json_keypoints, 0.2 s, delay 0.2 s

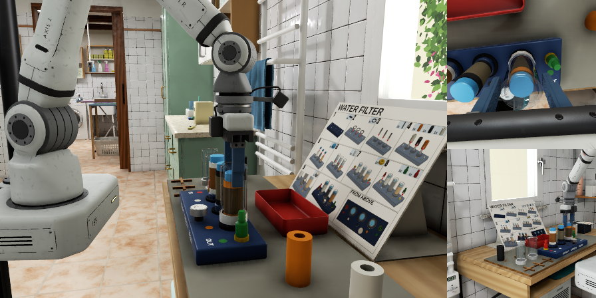R 468 -127 143, 0 1 -100, 14 -99 -1, 60. Base. Camera 422 -761 309, 4 98 -18, 100 -4 0
{"arm": {"points": [468.9, -128.1, 262.9, 463.1, -88.0, 143.1, 473.9, -166.9, 142.6]}, "base": [0.0, 0.0, 0.000]}

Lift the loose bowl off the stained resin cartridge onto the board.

{"arm": {"points": [469.0, -127.8, 263.6, 464.5, -97.1, 143.6, 472.5, -158.1, 143.5]}, "base": [0.0, 0.0, 0.001]}
